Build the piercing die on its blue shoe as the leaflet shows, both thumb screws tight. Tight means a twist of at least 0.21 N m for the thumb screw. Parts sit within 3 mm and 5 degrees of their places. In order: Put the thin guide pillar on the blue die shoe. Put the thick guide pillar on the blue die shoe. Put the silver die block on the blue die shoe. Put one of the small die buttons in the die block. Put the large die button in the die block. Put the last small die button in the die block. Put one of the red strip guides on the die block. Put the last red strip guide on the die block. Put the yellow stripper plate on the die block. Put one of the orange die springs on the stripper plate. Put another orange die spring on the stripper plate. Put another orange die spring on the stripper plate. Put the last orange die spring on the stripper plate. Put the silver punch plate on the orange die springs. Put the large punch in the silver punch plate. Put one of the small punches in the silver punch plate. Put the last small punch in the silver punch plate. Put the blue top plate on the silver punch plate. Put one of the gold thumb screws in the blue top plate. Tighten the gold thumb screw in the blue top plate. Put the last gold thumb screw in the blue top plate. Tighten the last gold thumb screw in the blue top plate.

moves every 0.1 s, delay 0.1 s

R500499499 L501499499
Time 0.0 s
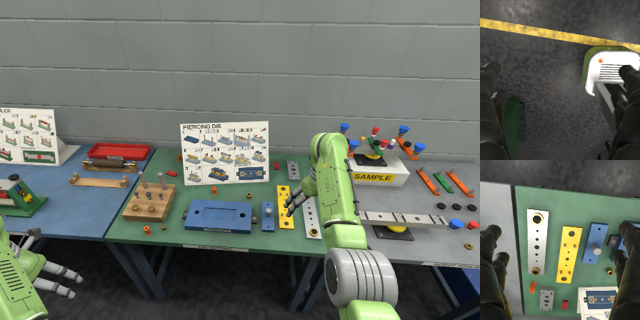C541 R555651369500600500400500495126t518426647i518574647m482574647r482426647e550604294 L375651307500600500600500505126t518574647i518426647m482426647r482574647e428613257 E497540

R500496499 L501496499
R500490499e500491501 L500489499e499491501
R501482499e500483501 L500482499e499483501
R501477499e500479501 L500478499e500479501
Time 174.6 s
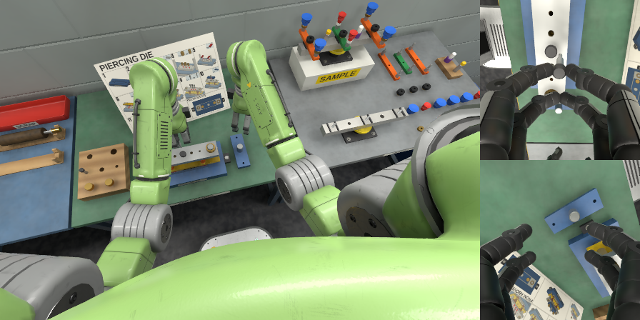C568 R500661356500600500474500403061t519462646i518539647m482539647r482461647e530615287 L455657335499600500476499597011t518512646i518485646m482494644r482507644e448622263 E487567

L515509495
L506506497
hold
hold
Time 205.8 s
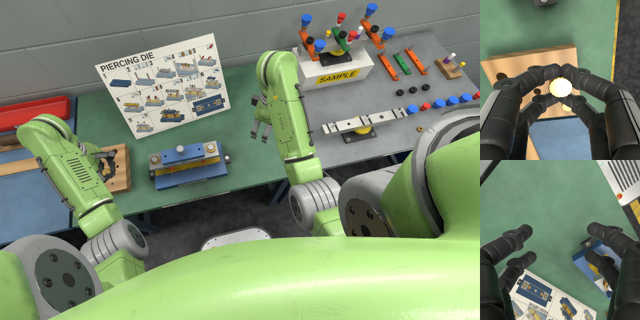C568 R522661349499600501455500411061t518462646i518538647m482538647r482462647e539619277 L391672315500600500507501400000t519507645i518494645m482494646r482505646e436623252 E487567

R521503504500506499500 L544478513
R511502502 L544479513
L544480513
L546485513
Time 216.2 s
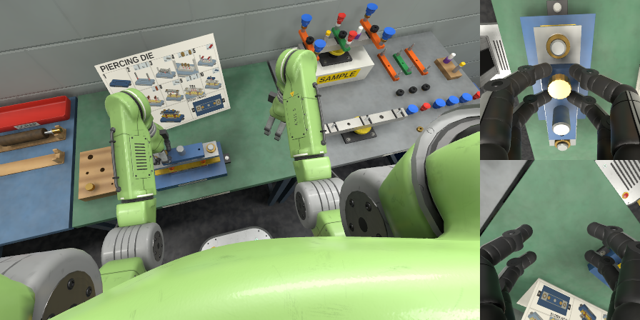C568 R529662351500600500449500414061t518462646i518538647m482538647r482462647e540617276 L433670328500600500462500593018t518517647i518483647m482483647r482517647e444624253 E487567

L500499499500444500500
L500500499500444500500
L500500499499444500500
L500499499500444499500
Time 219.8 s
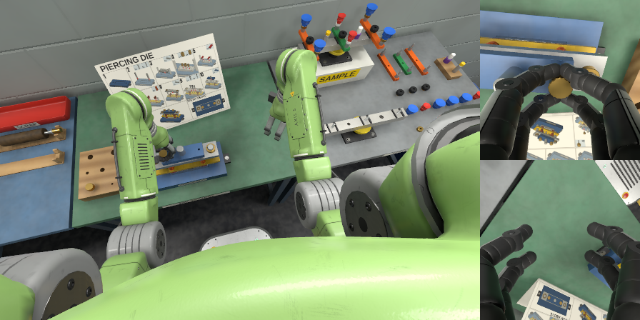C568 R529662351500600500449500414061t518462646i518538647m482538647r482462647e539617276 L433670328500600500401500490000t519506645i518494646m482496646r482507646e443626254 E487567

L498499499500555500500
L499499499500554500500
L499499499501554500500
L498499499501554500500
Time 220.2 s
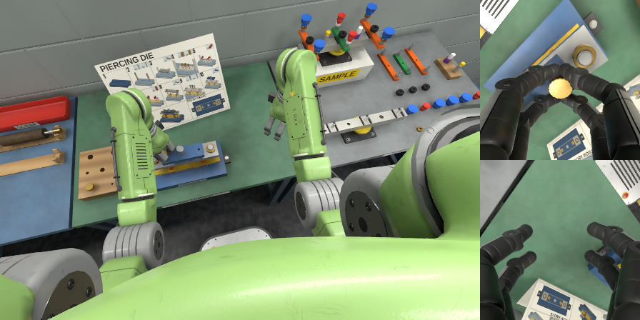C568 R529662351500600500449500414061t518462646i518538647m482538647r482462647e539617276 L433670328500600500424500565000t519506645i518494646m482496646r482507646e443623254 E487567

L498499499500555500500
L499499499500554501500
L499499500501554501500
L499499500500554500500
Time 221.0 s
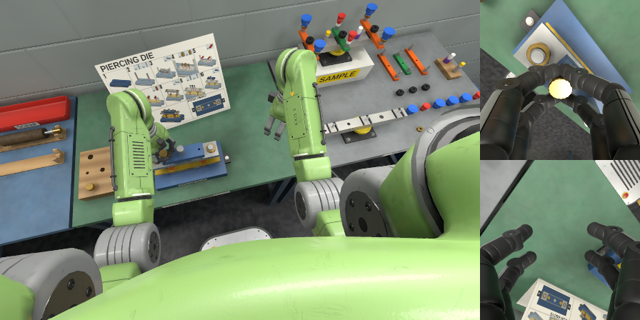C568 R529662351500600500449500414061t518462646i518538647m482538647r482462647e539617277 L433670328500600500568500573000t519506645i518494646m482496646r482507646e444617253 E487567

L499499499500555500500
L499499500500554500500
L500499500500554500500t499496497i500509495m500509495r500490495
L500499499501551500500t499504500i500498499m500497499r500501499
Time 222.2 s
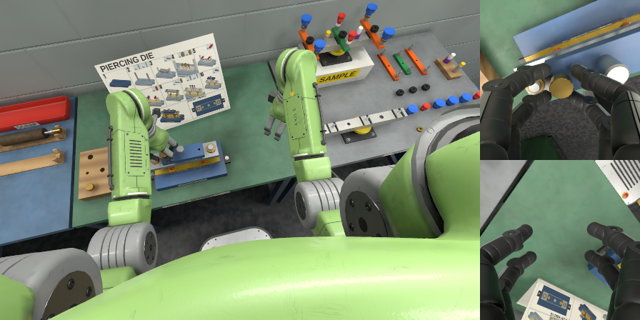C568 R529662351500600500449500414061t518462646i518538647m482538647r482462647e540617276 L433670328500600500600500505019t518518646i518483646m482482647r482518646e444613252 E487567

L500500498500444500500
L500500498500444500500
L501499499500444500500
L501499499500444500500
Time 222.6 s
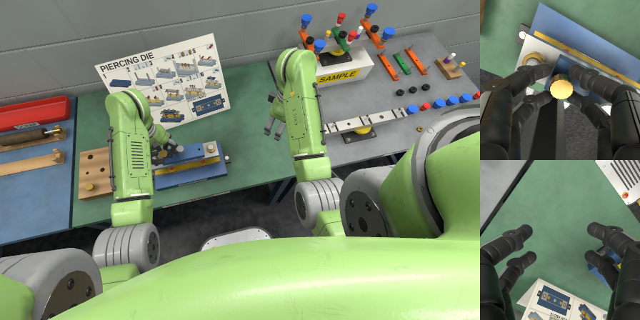C568 R529662351500600500449500414061t518462646i518538647m482538647r482462647e540617276 L433670328500600500563500578018t518517646i518483646m482483646r482516646e444617253 E487567

L501500499500445500500
L500500499500445500500
L500499499500444500500
L500499499500444500500
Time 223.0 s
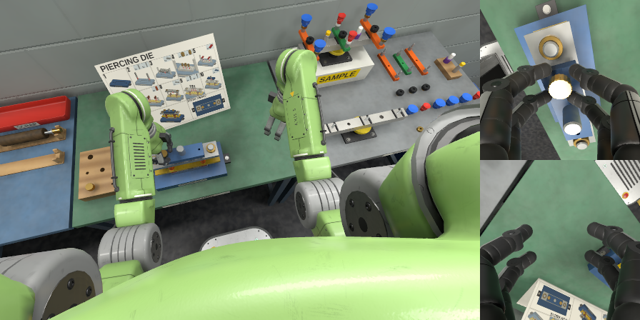C568 R529662351500600500449500414061t518462646i518538647m482538647r482462647e540617276 L433670328500600500486500599018t518517646i518483646m482483646r482517646e444621253 E487567

L500500499500444500500
L500500499500444500500
L500499499500444500500
L500499499499445500500
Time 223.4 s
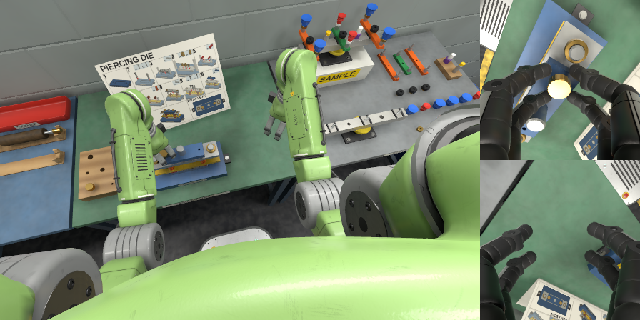C568 R529662351500600500449500414061t518462646i518538647m482538647r482462647e540617276 L433670328500600500417500556018t518517646i518483646m482483646r482517646e444625254 E487567

L500500500499445500500
L500500499500444500500
L501500499500444500500
L501499499500445500500
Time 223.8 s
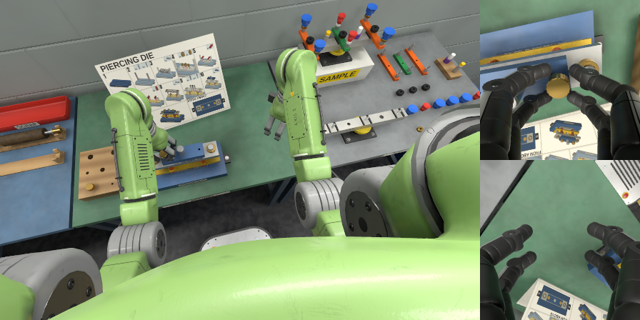C568 R529662351500600500449500414061t518462646i518538647m482538647r482462647e540617276 L433670328500600500403500477018t518517646i518483646m482483646r482517646e444629255 E487567

L500499499500444500500
L500500499500444500500e500504502
L500500499500445500500
L500500499500445500500e500501502
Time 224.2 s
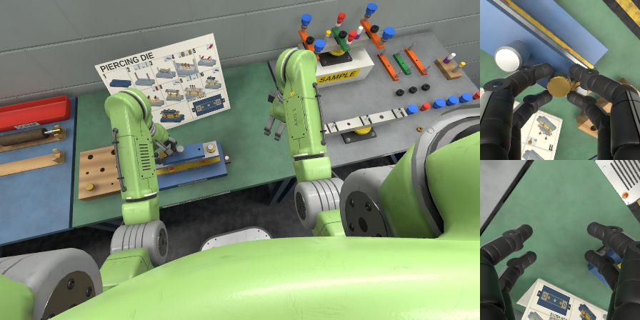C568 R529662351500600500449500414061t518462646i518538647m482538647r482462647e540617276 L433670328500600500451500413018t518517646i518483646m482483646r482517646e443631256 E487567

L500499500500444500500e500499501
L500499499500444500500e500499501
L500499498500444500500e500501500
L500499499501444500500
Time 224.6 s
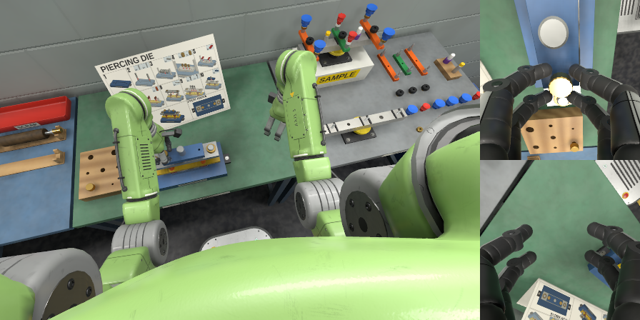C568 R529662351500600500449500414061t518462646i518538647m482538647r482462647e540617276 L433670328500600499532499405018t518517646i518483646m482483646r482517646e443631256 E487567

L500500499501444500500t500498500i500502500m500502500r500498500
L500500499500445500500t500496500i500504500m500505500r500496500
L500499499500448500500t500496500r500495500
L500499499500467500500t500496500i500504500m500505500r500495500
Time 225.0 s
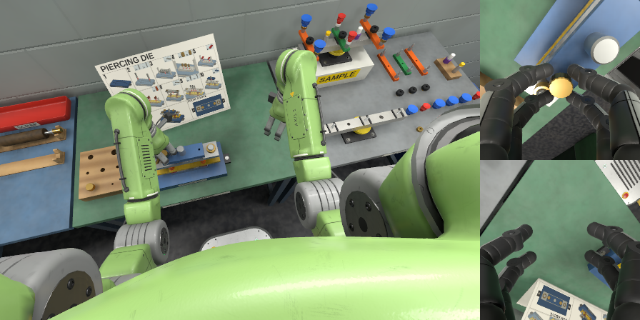C568 R529662351500600500449500414061t518462646i518538647m482538647r482462647e540617276 L433670328500600500591500457012t518514646i518486646m482487646r482514646e443635257 E487567

L500499499500488500500t500496500i500504500m500505500r500495500
Lt500496500i500504500m500505500r500495500
Lt500501500i500504500m500505500r500499500
L500500499500504500500i500504500m500501500r500501500
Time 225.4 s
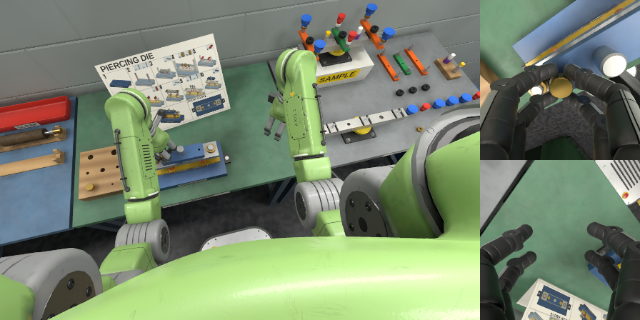C568 R529662351500600500449500414061t518462646i518538647m482538647r482462647e540617276 L433670328500600500595500467005t518511647i518490646m482491647r482510647e443635257 E487567

L500500499500524500500i500505500
L500500499500545500500t500496499i500503499m500505498r500494498
L500500499500554500500t500491497i500509495m500511495r500487495
L500500498500556500500t500488495i500514492m500516492r500482492
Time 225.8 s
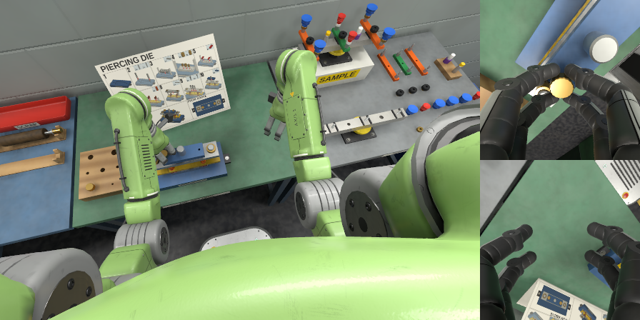C568 R529662351500600500449500414061t518462646i518538647m482538647r482462647e540617276 L433671328500600500564500423001t519510646i518492646m482494646r482509646e443633256 E487567

L500499498500556500500i500515492m500515492r500484492
L500499499500556500500t499491496r500485493
L500499498500556500500
L499498498500556500500m500514493
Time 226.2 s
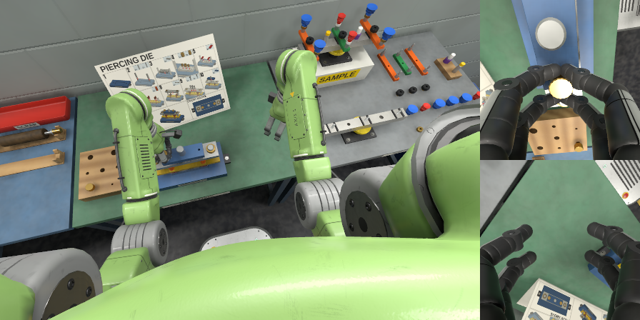C568 R529662351500600500449500414061t518462646i518538647m482538647r482462647e540617276 L433671328500600500486500401000t519507645i518493645m482495645r482507646e443630255 E487567

L499498498500556500500
L499498499500556500500
L499499499500556500500
L499499499501556500500
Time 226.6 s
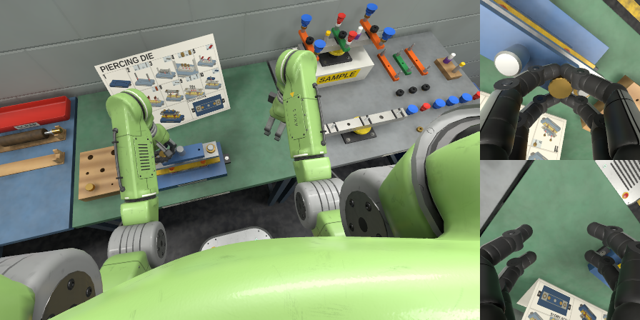C568 R529662351500600500449500414061t518462646i518538647m482538647r482462647e539617276 L433671328500600499417500444000t519506645i518494645m482495645r482507646e443627254 E487567

L499498499500556500500
L499499499500557500500
L498499499500557500500
L498498499500556500500
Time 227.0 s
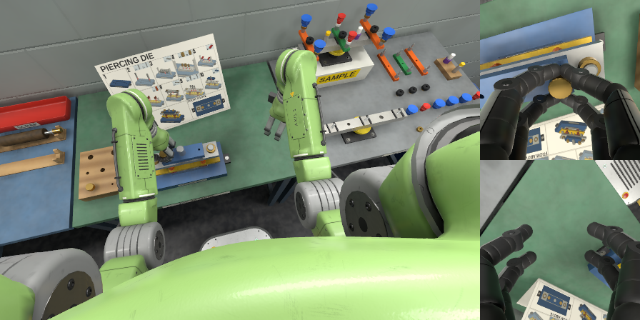C568 R529662351500600500449500414061t518462646i518538647m482538647r482462647e539617276 L433671328500600500403500524000t519506645i518494645m482495645r482507646e443624254 E487567

L499498499500556500500
L499499499501556500500
L499499499501556500500
L499498499500556500500
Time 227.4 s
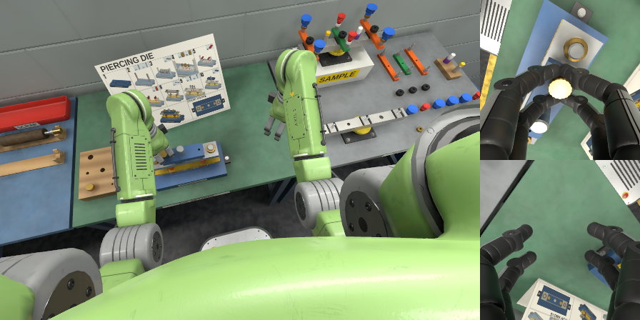C568 R529662351500600500449500414061t518462646i518538647m482538647r482462647e540617276 L433671328500600500452500588000t519506645i518494645m482495645r482507646e444621253 E487567

L499499499500556500500
L499499500501556500500
L499498500501556500500
L499498499500557501500
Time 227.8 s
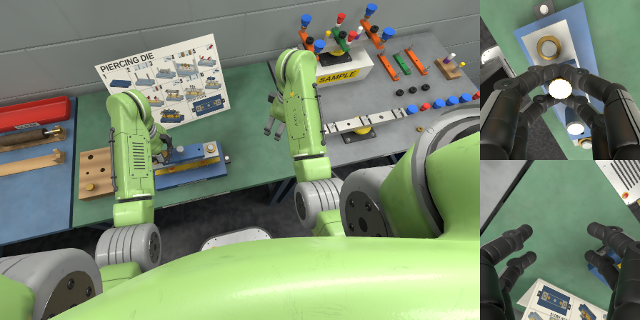C568 R529662351500600500449500414061t518462646i518538647m482538647r482462647e539617276 L433671328500600500533500594000t519506645i518494645m482495645r482507646e444618252 E487567

L499499500500557501500
L499499500501556500500m500515493r500485493
L499498499501556499500
L499498499500556500500m500514493
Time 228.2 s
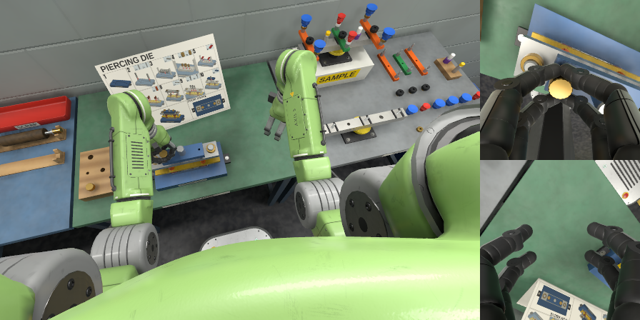C568 R529662351500600500449500414061t518462646i518538647m482538647r482462647e539617276 L433671328500600500592500538000t519506645i518494645m482496645r482507646e444614252 E487567

L500499500500556500500t500497498i500508496m500508496r500491495e500497501
L500499500500552500500t500504501i500497500m500496500r500501499
L500498499501533500500t499510501i500490501m500488501r500509500
L500499499501513500500t499510502i500489502m500487502r500510501
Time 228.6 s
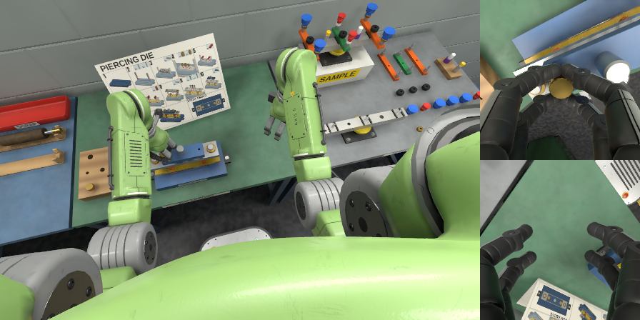C568 R529662351500600500449500414061t518462646i518538647m482538647r482462647e540617276 L433670328500600500595500470004t519511646i518491645m482492645r482510646e444612252 E487567

Lt499509501i500489501m500488501r500510501
Lt500503501i500495501m500495501r500505501
Lt501500500i500499500m500499500r500501500
Lt500499500m500501500r500499500
Lt500499500
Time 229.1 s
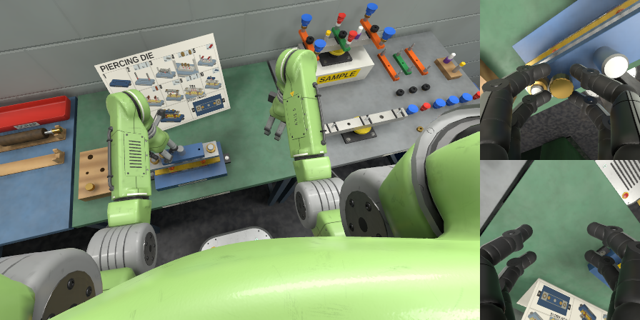C568 R529662351500600500449500414061t518462646i518538647m482538647r482462647e540617276 L433670328500600500595500468019t518517647i518482647m482482647r482517647e444612252 E487567

Lr500499500
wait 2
L501500498500477500500
L500500498500454500500
L500499499500445500500
L500499500500444500500
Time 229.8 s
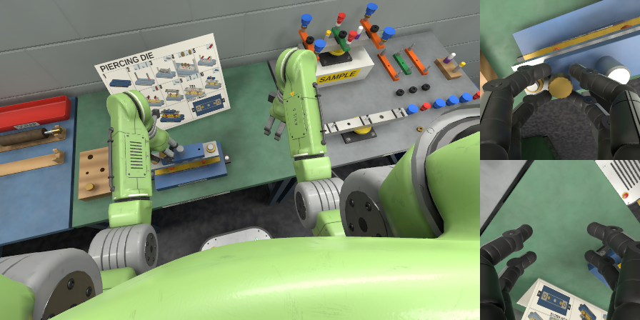C568 R529662351500600500449500414061t518462646i518538647m482538647r482462647e540617276 L433671328500600500599500511019t518517647i518482647m482483647r482517647e444615252 E487567

L500499499500444500500
L500499499500444500500
L501499499500444500500
L501500499500444500500
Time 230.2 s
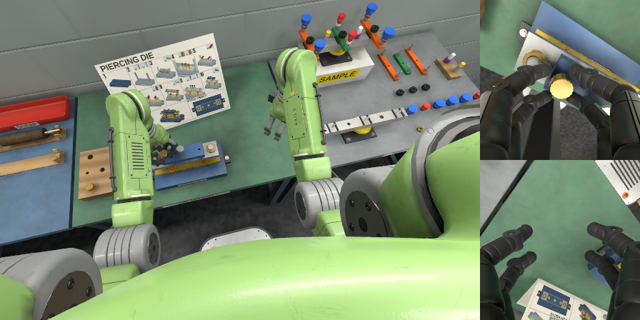C568 R529662351500600500449500414061t518462646i518538647m482538647r482462647e540617276 L433670328500600500559500581019t518517647i518482647m482483647r482516646e444619252 E487567

L500500499500445500500
L500500499500445500500
L500499499500444500500
L500499499500444500500
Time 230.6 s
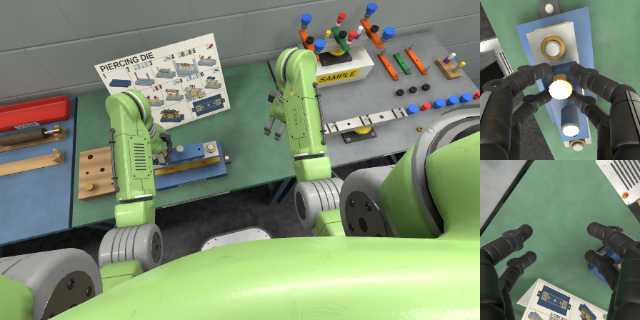C568 R529662351500600500449500414061t518462646i518538647m482538647r482462647e540617276 L433670328500600500480500598019t518517647i518482647m482483647r482517647e444622253 E487567

L500499499500444500500
L500500499500444500500
L500500499500444500500
L500500500500445500500
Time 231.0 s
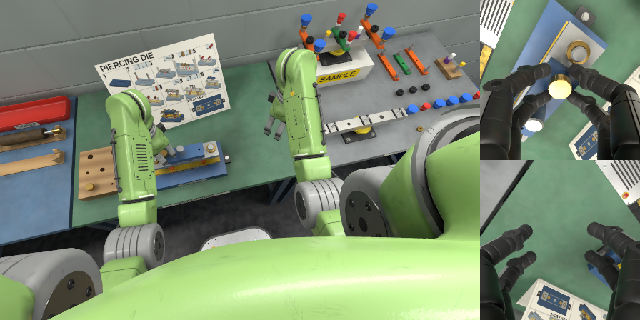C568 R529662351500600500449500414061t518462646i518538647m482538647r482462647e540617276 L433670328500600500414500551019t518517647i518482647m482483647r482517647e444626254 E487567

L500499499500445500500
L501499499500444499500
L501500499500444499500
L500500499500444500500
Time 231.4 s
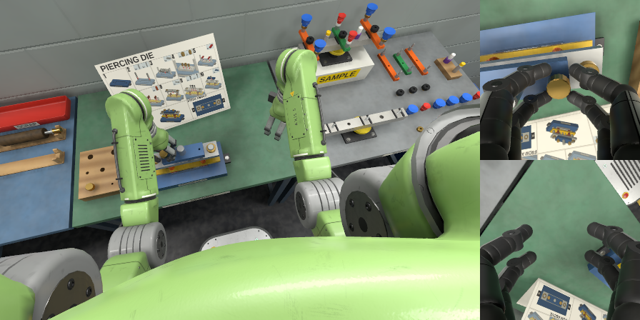C568 R529662351500600500449500414061t518462646i518538647m482538647r482462647e540617276 L433670328500600500404500472019t518517647i518482647m482483647r482517647e443630255 E487567

L500499499500444500500
L500499499500444500500e500503504
L500500499500444500500e500499503
L500500499500445500500
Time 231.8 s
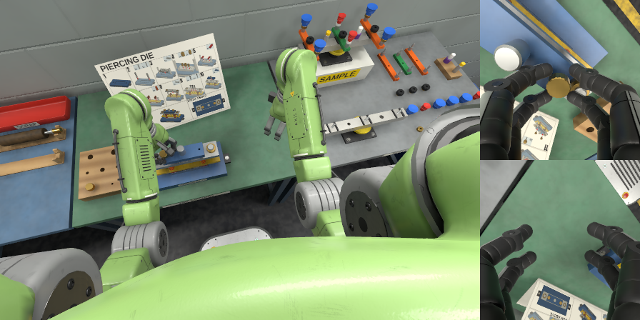C568 R529662351500600500449500414061t518462646i518538647m482538647r482462647e540617276 L433670328500600500457500410018t518517647i518483646m482483647r482517647e443632255 E487567

Re500501501 L500500499500445500500e500499501
L500499499500444500500
L500499499500444500500
L500500499501444500500t500497500i500502500m500503500r500497500
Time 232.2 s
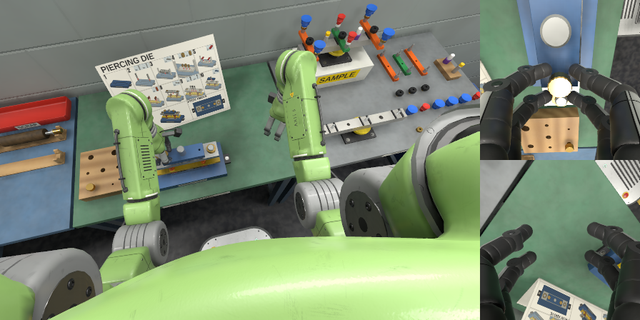C568 R529663351500600500449500414061t518462646i518538647m482538647r482462647e540618276 L433671328500600500537500407018t518517647i518483646m482483647r482517647e443633256 E487567

L500499499501444500500t500495500i500505500m500505500r500495500
L500499499500448500500t500495500m500505500
L500499499500468500500t500495500i500505500m500505500r500495500
L500499499500489500500t500499500i500505500m500505500r500495500
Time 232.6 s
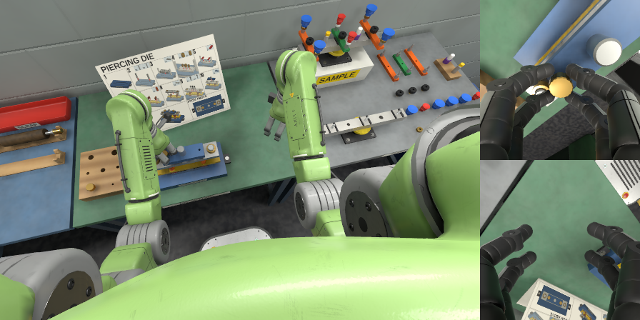C568 R529663351500600500449500414061t518462646i518538647m482538647r482462647e540618276 L433671328500600500591500459010t519513647i518487647m482488647r482513647e443636257 E487567

Li500505500m500505500r500495500
Li500505500m500505500r500495500
L500500499500504500500t500498499i500501499
L500500499500523500500t500494498i500507497m500506497r500493497
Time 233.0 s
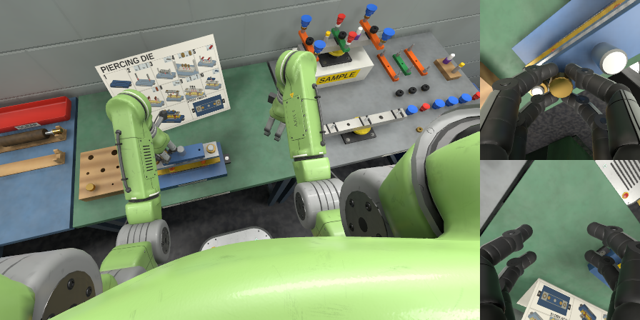C568 R529663351500600500449500414061t518462646i518538647m482538647r482462647e540618276 L433671328500600500592500462006t519513647i518490647m482493647r482508647e443636257 E487567

L500500499500544500500t500489496i500513494m500512494r500487494
L500500499500554500500i500514494r500487493
L500499498500555500500t499491496i500514494m500512494r500486493
L500499498500556500500t499491496i500515493m500514493r500484492
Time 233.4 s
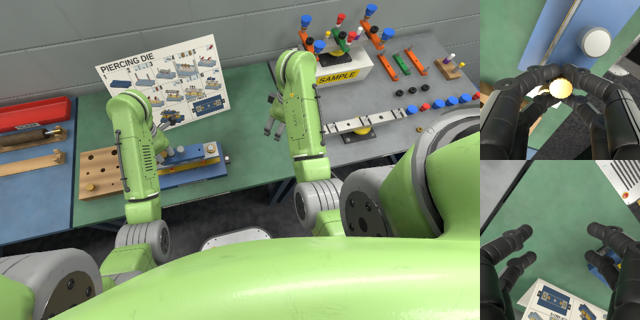C568 R529663351500600500449500414061t518462646i518538647m482538647r482462647e540618276 L433671328500600500552500415000t519507646i518493646m482495646r482507646e443634256 E487567

L500499498500556500500t499491495i500516492m500515492r500484492
L500499498500556500500t499491496
L499499498500556499500
L499499498500556499500
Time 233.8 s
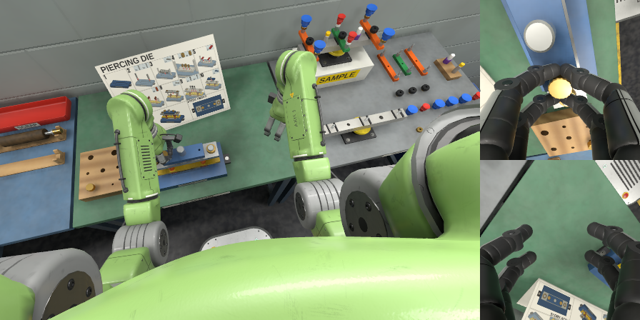C568 R529663351500600500449500414061t518462646i518538647m482538647r482462647e540618276 L433672328500600500472500404000t519506645i518493646m482495646r482506646e443631255 E487567

L499499498500555500500
L499499498500555500500
L499499498500556500500
L499499498501556500500
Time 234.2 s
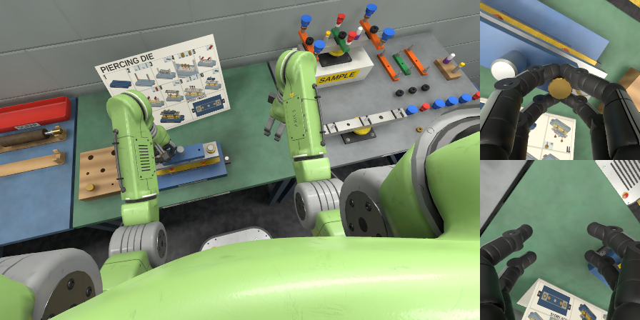C568 R529663351500600500449500414061t518462646i518538647m482538647r482462647e539618276 L433672328500600499410500456000t519506645i518493646m482495646r482506646e443628254 E487567

L499499498501556500500
L499499498500556500500
L499499498500556501500
L499499498500555501500
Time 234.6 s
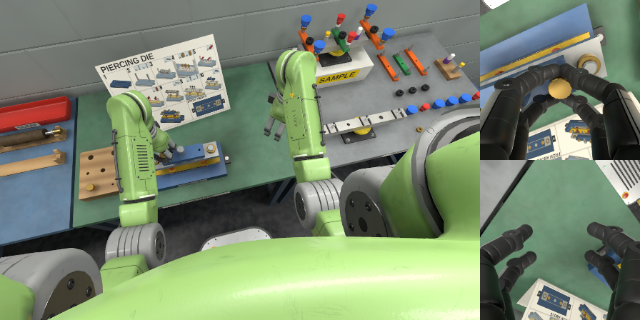C568 R529663351500600500449500414061t518462646i518538647m482538647r482462647e539618276 L433672328500600500407500537000t519506645i518493646m482495646r482506646e444625253 E487567

L499499499500555500500
L498499499500556500500
L498499499501556500500
L499499499501556500500
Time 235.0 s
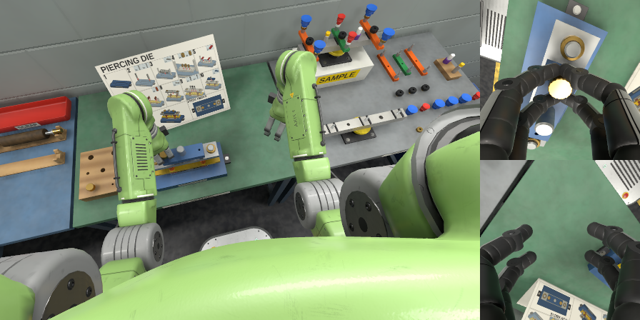C568 R529663351500600500449500414061t518462646i518538647m482538647r482462647e539618276 L433672328500600500464500593000t519506645i518493646m482495646r482506646e444622253 E487567

L499499499500556500500
L499499499500556500500
L499499499500556500500
L499499499501556500500
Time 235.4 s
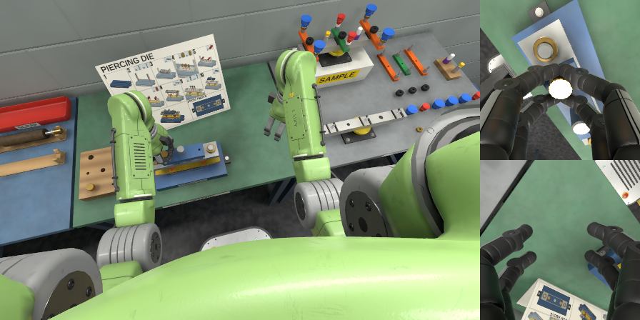C568 R529663351500600500449500414061t518462646i518538647m482538647r482462647e540618276 L433672328500600500544500590000t519506645i518493646m482495646r482507646e444618252 E487567

L499499499501555500500
L499499499500555500500
L499499499500556500500i500515493
Re500501501 L500499499500556500500t499496498i500509496m500508496r500490495e500488499
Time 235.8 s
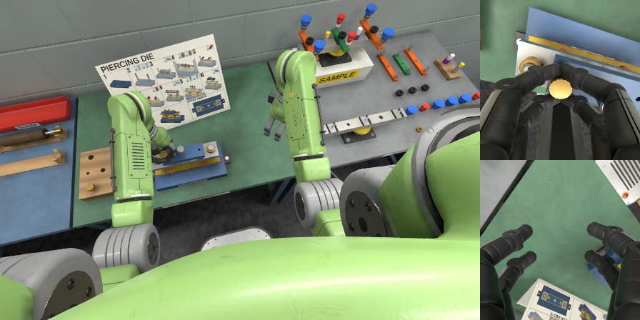C568 R529663351500600500449500414061t518462646i518538647m482538647r482462647e539618276 L433672328500600500596500528000t519506645i518494646m482495645r482507646e444615252 E487567

L500499499501552500500t499505500i500498499m500497499r500501498e500494499
L500499499501533500500t499510501i500491501m500489501r500509500
L500498499500512500500t500511501i500489501m500487501r500510501
Lt500509501i500489501m500488501r500510501
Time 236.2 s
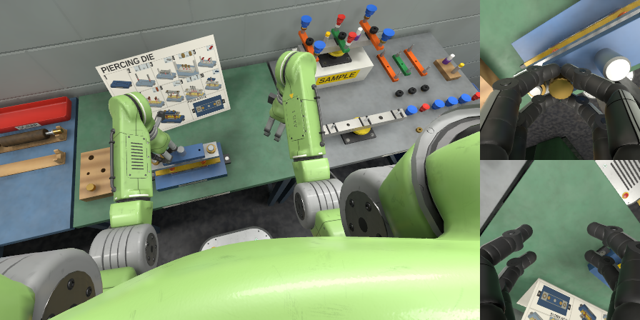C568 R529663351500600500449500414061t518462646i518538647m482538647r482462647e540619276 L433672328500600500595500469008t518513646i518489646m482490646r482511646e444614252 E487567

Lt500503501i500495501m500495501r500505501
L500500499500496500500i500499500m500499500r500501500
L500500499500477500500t500499500i500501500
L500500499500456500500m500501500
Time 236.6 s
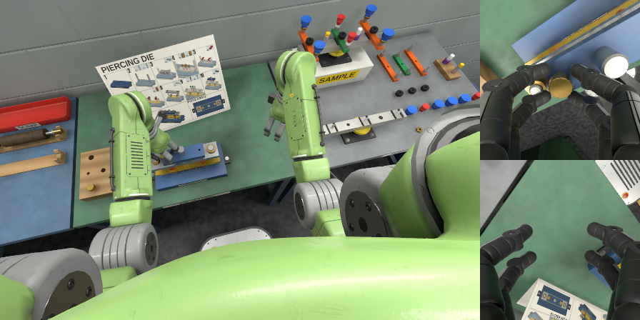C568 R529663351500600500449500414061t518462646i518538647m482538647r482462647e540619277 L433672328500600500597500475020t518518647i518482647m482482646r482518647e444614252 E487567

L500500498500446500500
L500499498500445500500
L500499499500444500500
L500500499500444500500
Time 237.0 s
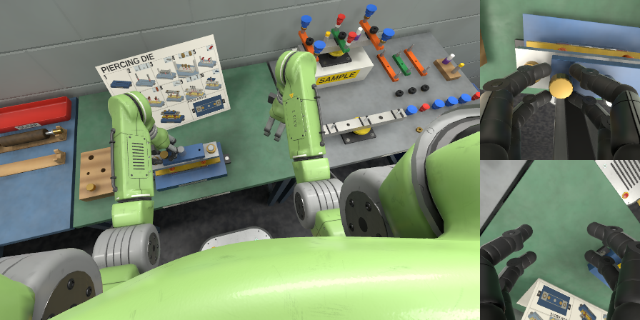C568 R529663351500600500449500414061t518462646i518538647m482538647r482462647e540619277 L433672328500600500586500550019t519517647i518483647m482483646r482517647e444618252 E487567

L500500499500444500500
L501500499500445500500
L501499500500445500500
L500499499500444500500
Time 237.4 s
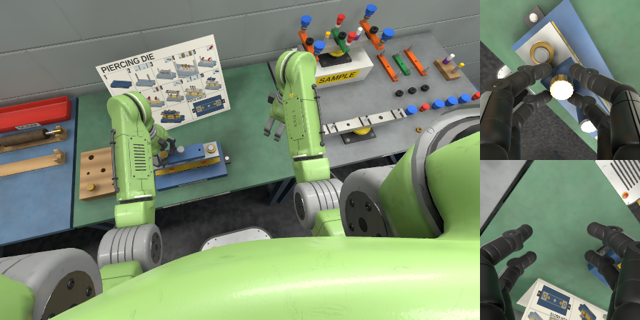C568 R529663351500600500449500414061t518462646i518538647m482538647r482462647e540619277 L433672328500600500521500598019t519517647i518483647m482483646r482517646e444622253 E487567

L500499499500444500500
L500500499500444500500
L500500499500444500500
L500500499499444500500
